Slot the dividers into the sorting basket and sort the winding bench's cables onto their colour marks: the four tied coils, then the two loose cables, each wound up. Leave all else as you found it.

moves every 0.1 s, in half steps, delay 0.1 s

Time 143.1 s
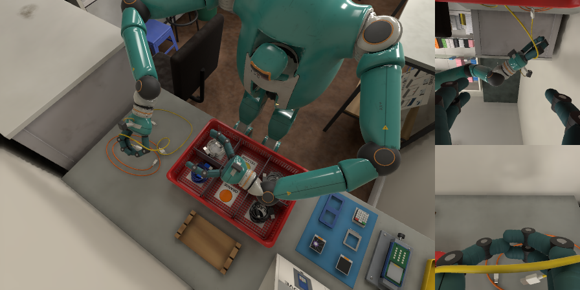C563 R425672329463568437414501551000t500494628i512503630m488503630e432617438 L487656325418486556443499418109t500564646i512437647m488437647e602636306

hold
hold
hold
hold
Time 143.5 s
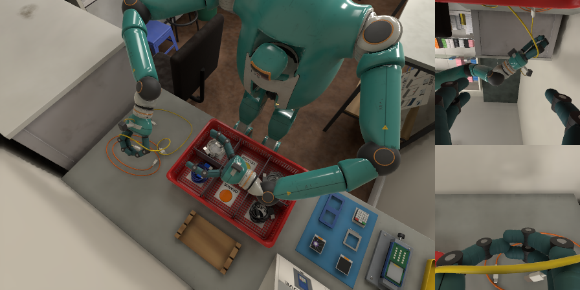C563 R425673329463568437414501551000t500494628i512503630m488503630e432617438 L487656325418486556443499418109t500564646i512437647m488437647e602636306

hold
hold
hold
hold
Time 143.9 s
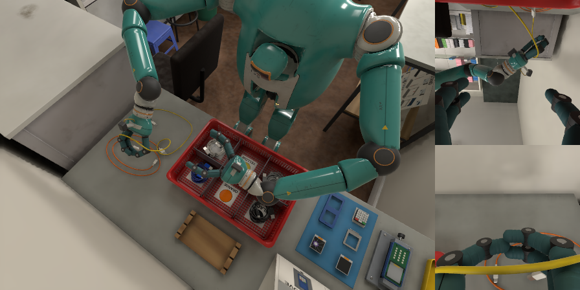C563 R425673329463568437414501551000t500494628i512503630m488503630e432617438 L487656325418486556443499418109t500564646i512437647m488437647e602636306

hold
hold
hold
hold
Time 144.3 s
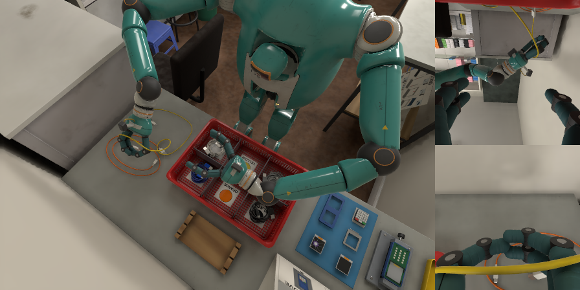C563 R425673329463568437414501551000t500494628i512503630m488503630e432617438 L487656325418486556443499418109t500564646i512437647m488437647e602636306

hold
R496518496510498496500
R492538491518494490500
R489544489524490487500
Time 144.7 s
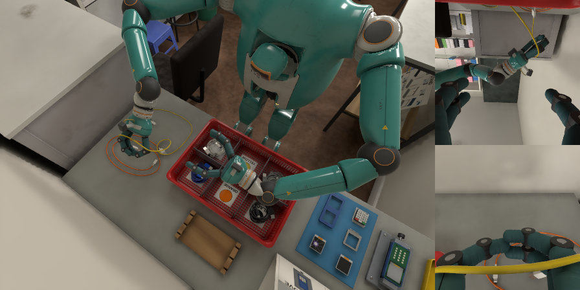C563 R424676329465572440414500550000t500494628i512503630m488503630e433618435 L487656325418486556443499418109t500564646i512437647m488437647e602636306

R487542487526490486500
R486542486528494486500
R485542484530494485500
R485540484534494483500
